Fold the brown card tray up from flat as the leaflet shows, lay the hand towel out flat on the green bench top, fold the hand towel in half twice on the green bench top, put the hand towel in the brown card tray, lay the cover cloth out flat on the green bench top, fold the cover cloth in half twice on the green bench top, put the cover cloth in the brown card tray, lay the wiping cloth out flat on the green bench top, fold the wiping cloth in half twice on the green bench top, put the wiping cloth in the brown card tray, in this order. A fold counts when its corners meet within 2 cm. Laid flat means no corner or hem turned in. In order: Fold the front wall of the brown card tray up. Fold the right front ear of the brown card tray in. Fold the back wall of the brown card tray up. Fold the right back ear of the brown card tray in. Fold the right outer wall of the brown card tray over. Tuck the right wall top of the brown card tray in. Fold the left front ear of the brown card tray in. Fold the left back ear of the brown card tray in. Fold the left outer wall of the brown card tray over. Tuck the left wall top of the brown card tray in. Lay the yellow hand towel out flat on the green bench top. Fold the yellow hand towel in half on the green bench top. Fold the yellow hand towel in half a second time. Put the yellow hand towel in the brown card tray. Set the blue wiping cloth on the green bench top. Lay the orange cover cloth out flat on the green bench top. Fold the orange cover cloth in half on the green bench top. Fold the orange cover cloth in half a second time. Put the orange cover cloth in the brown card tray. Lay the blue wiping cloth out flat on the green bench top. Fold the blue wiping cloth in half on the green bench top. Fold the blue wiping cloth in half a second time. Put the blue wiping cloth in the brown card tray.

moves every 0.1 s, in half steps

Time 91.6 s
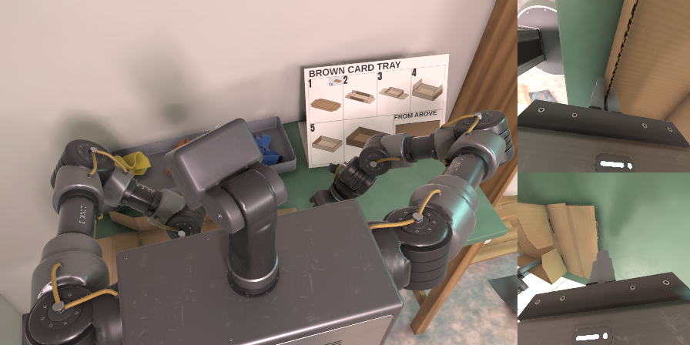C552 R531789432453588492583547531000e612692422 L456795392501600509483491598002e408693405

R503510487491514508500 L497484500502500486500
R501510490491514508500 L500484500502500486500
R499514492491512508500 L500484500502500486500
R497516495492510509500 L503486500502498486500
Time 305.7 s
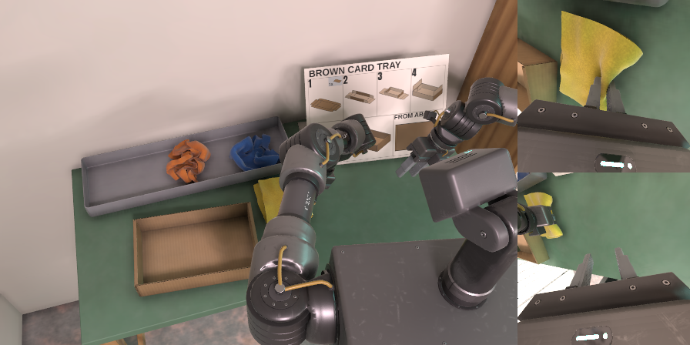C552 R592764455457590497585541534041e673691424 L520795456454588488585547523012e523701423

L498502499500500500494
L498502499500500500494
L498502499500500500494
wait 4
L498492499
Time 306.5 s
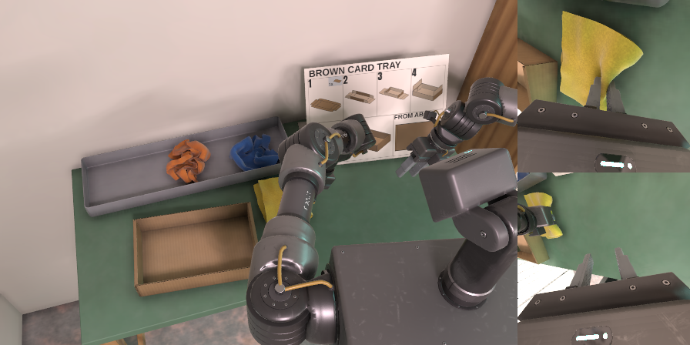C552 R592764455457590497585541534041e673691424 L520795456454588488585547523012e522701423

L496478499
L494468500e489462506
L493460499
L493456496e488450505
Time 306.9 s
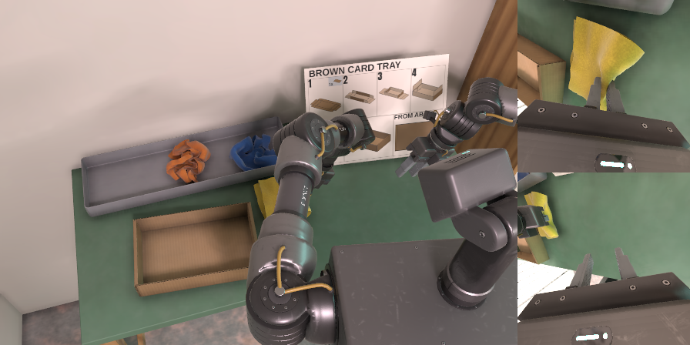C552 R592764455457590497585541534041e673691424 L519788456455588488585547523011e520695424

L491452495
L488448492e485440502
L485442493498500499500e484430500
L484438491
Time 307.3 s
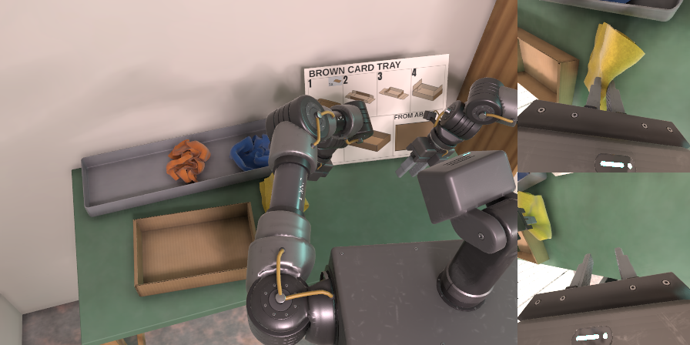C552 R592764455457590497585541534041e673692424 L516778455455589488586547523011e516683425

L482434490500500497500
L479434487e460434494
L473432485501500496500e463424491
L466434481e458420485
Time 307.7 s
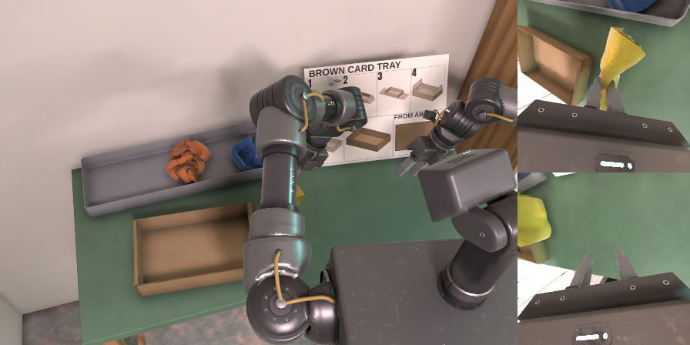C552 R592764455457590497585541534041e673691424 L512764452457590489587544523011e509668424

L453436475498500496500
L439438463498502496500
L428440458498504496500
L422456453498504496500e411448468
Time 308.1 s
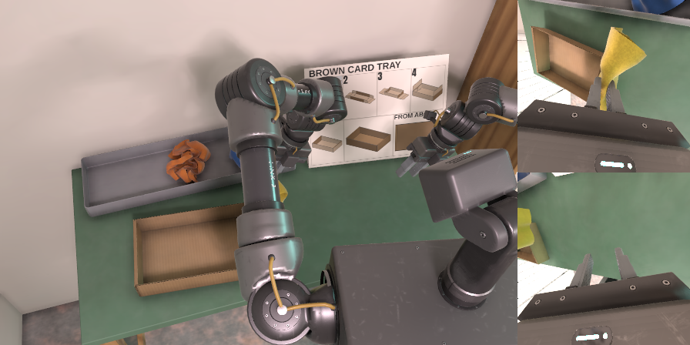C552 R592764455457590497585541534041e673691424 L499752445460591490588542521011e493654419

L422474453
L420490452500504497500
L416496453500504497500
L410500454500504497500
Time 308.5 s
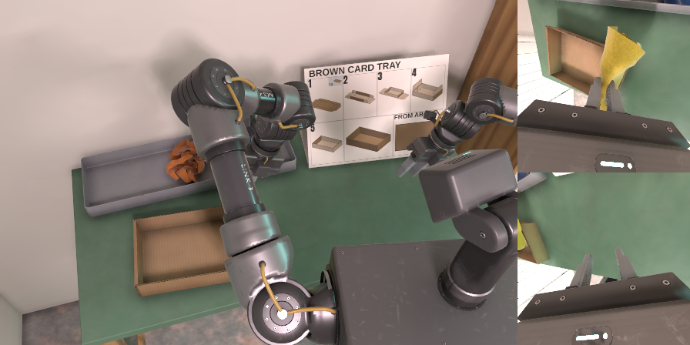C552 R592764455457590497585541534041e673691424 L483750436461592491590540519011e475649412

L411500457500504497500
L415500458501504498500
L421498460
L425500461501504498500
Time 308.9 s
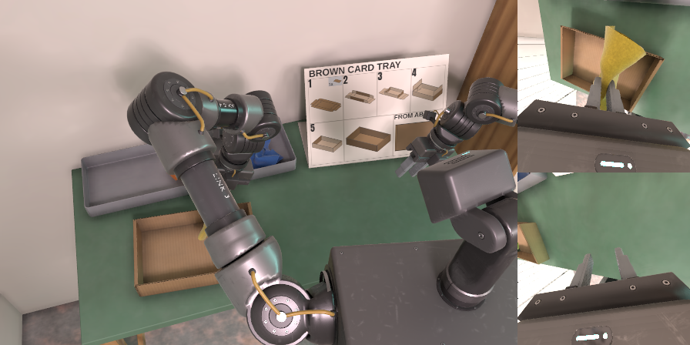C552 R592764455457590497585541534041e673691424 L466750427462592492591539518011e458648403

L428500464
L433502468
L437502472500502500500
L444502476
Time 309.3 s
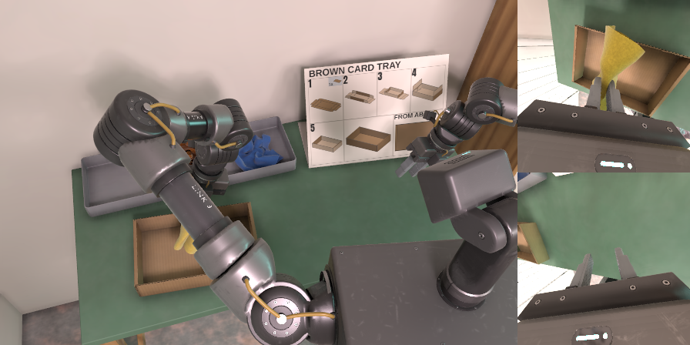C552 R592764455457590497585541534041e673691424 L454750422463593493591538517011e445649394

L450502478
L456506483
L459510483
L462516486
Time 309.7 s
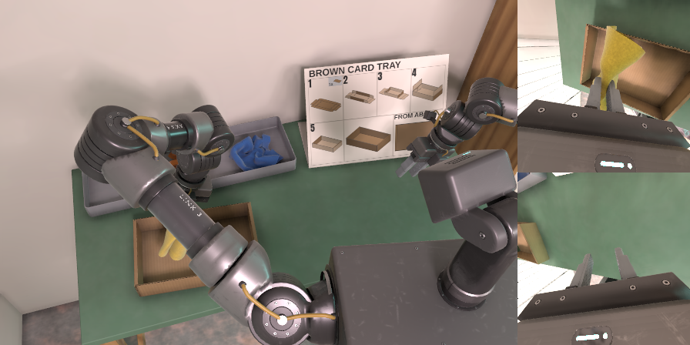C552 R592764455457590497585541534041e673691424 L443752417463593493591538516011e437651387

L466518487500502500500
L468518488
L471514488
L481508491
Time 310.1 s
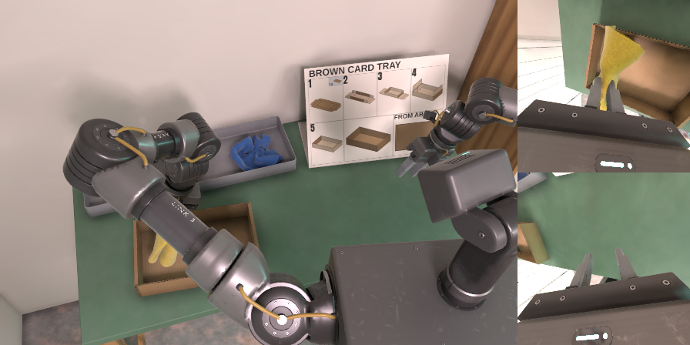C552 R592764455457590497585541534041e673691424 L437755415463593493591538516011e432655383

hold
hold
hold
hold
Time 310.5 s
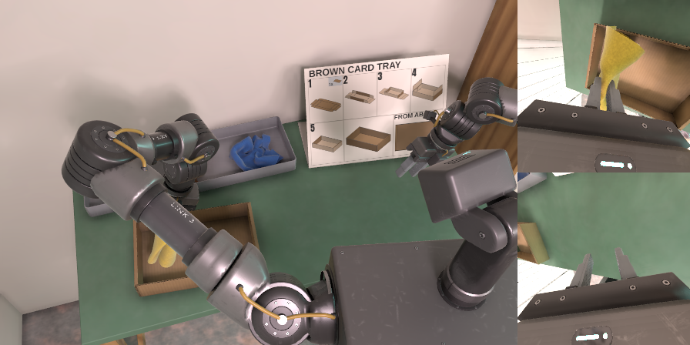C552 R592764455457590497585541534041e673691424 L437755415463593493591538516011e432655382

hold
hold
hold
hold
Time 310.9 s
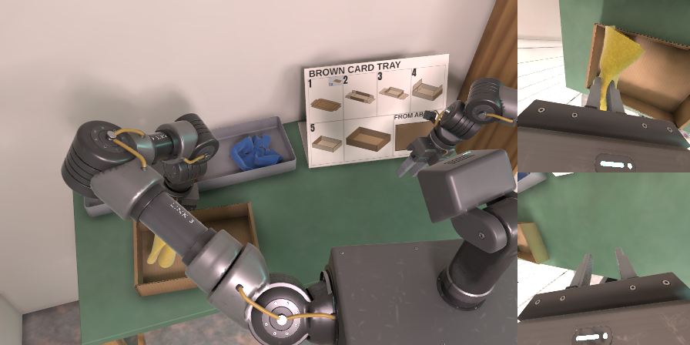C552 R592764455457590497585541534041e673691424 L436755415463593493591538516011e432655382

hold
hold
hold
hold
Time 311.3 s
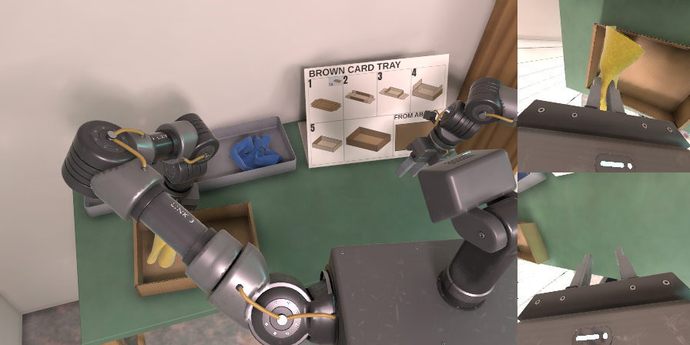C552 R592764455457590497585541534041e673691424 L436755415463593493591538516011e432655382

hold
hold
hold
hold
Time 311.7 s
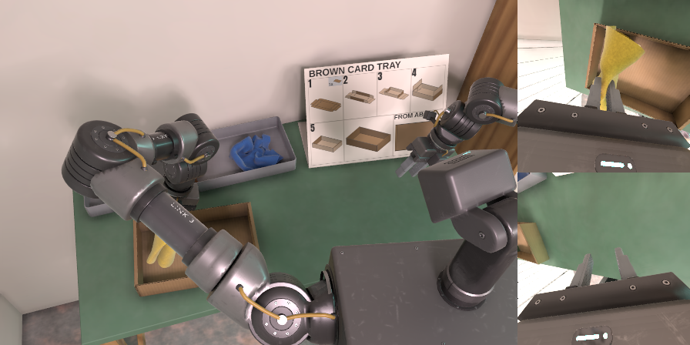C552 R592764455457590497585541534041e673691424 L436755415463593493591538516011e432655382

hold
hold
L497504495
L492508488
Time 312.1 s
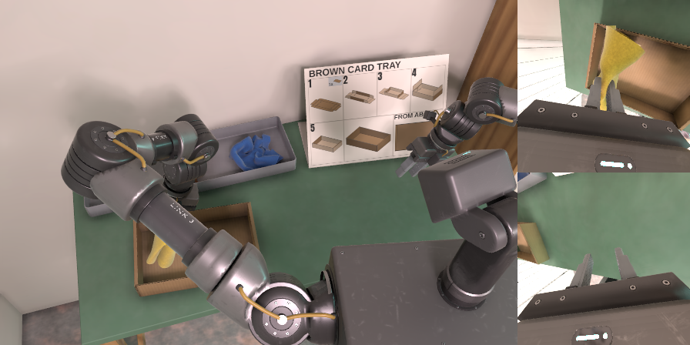C552 R592764455457590497585541534041e673691424 L436756414463593493591538516011e432655382

L489512485
L486512485
L488518489
L490524494
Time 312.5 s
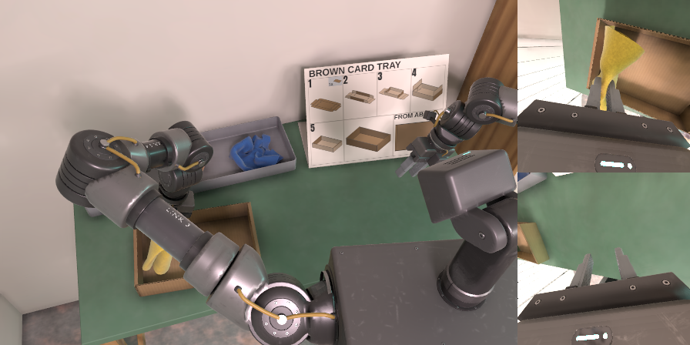C552 R592764455457590497585541534041e673691424 L434759412463593493591538516011e429658380

L491532498
L493538499500502503500
L494544500499502504500e500534518
L497548500499502504500e500544521
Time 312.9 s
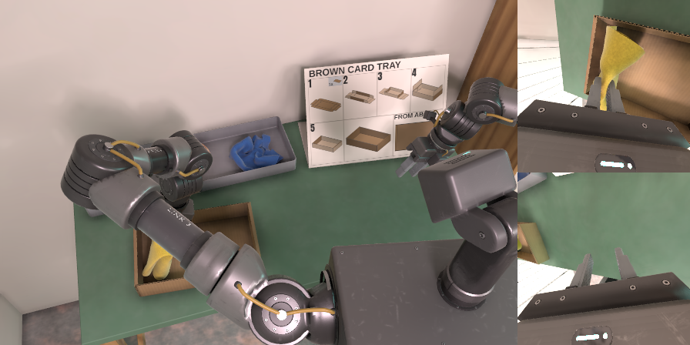C552 R592764455457590497585541534041e673691424 L432767412461592493591540515011e429663382

L503550500499500504500e500548521
L508550499500500506500
L519546503500500506500
L529542507500502506500
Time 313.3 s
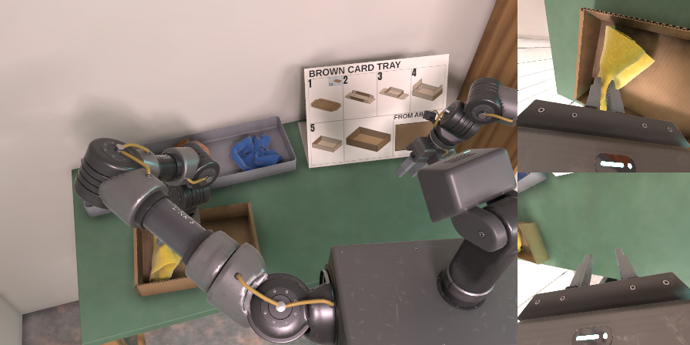C552 R592764455457590497585541534041e673691424 L434777412458590493589543515011e430672388

L534540506499502507500
L533538505
L529536504499500504500
L524534503499500504500
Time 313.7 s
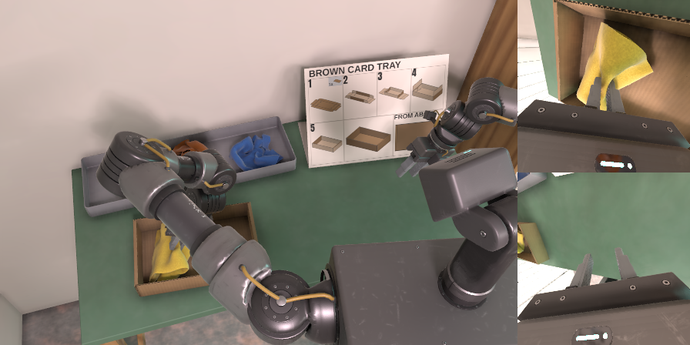C552 R592764455457590497585541534041e673691424 L441785413455589492588546515011e437678397

L520530501
L517526502
L514524502
L511522499
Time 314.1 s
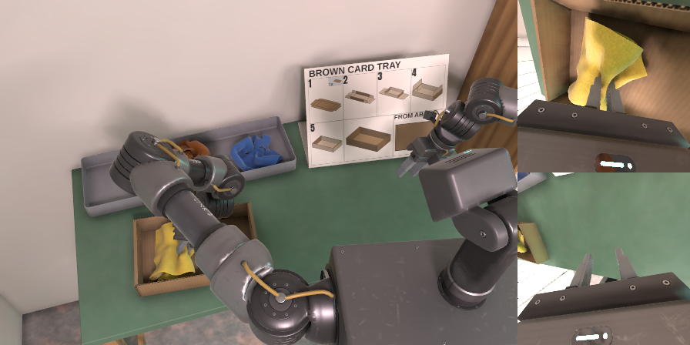C552 R592764455457590497585541534041e673691424 L444790413454588492587547515011e441682401

L508518499
L507518501
hold
hold
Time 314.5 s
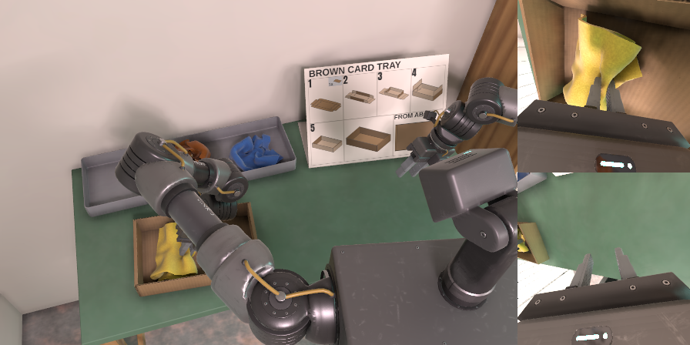C552 R592764455457590497585541534041e673691424 L445793413453588492587547515011e443685403

L500504500500500500500
hold
hold
L497492497
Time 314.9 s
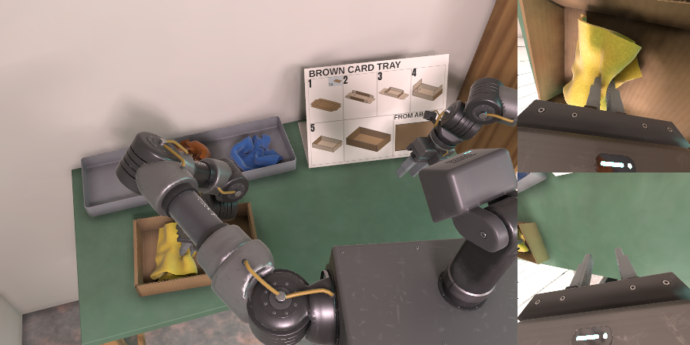C552 R592764455457590497585541534041e673691424 L445793413453588492587548515011e443685403

L494478498500500497500
L491468498
L489460498500500497500
L489450498500500497500
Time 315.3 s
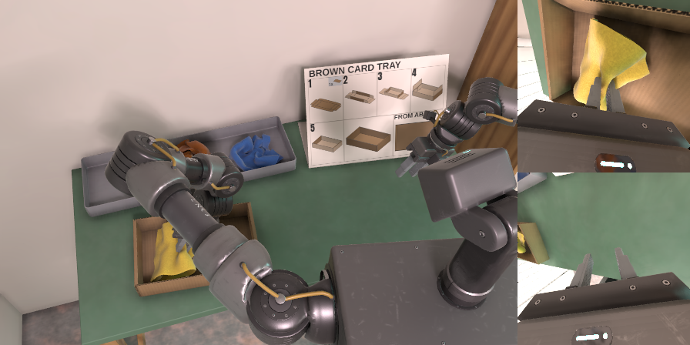C552 R592764455457590497585541534041e673691424 L443786413455589492588546515011e440681400

L489442498500500497500
L489432501501500496500
L489424501501500496500
L492418501501500493500
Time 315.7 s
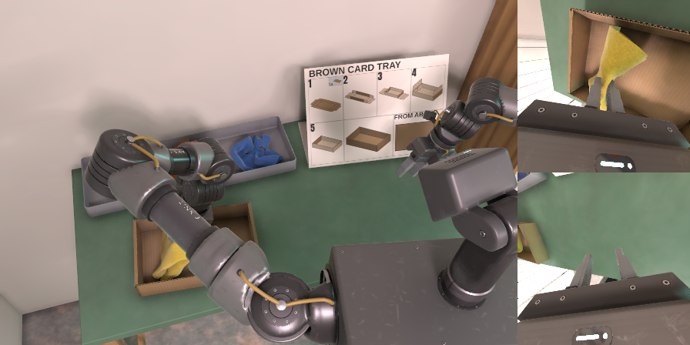C552 R592764455457590497585541534041e673691424 L441772413458591493589542515011e434671392

L494416498501500493500
L493418499499500492500
L493420499499500492500e487446454
L491428498499500492500e493442459
